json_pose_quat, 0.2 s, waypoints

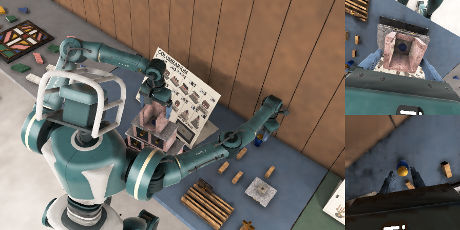R 581 -515 77, 0 0 -100, -57 -82 0, 42. L 321 -105 300, 0 0 -100, 10 99 0, 104. Base. Camera -486 -507 1308, 61 25 -75, 42 -91 4
{"right": {"position": [0.581, -0.515, 0.077], "rotation": [0.002, -0.954, 0.300, 0.001], "gripper": 0.042}, "left": {"position": [0.321, -0.105, 0.300], "rotation": [0.000, 0.051, 0.999, 0.001], "gripper": 0.104}, "base": [0.000, 0.000, 0.000]}

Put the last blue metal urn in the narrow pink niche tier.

{"right": {"position": [0.581, -0.514, 0.069], "rotation": [0.001, -0.954, 0.300, -0.001]}, "left": {"position": [0.322, -0.097, 0.329]}}
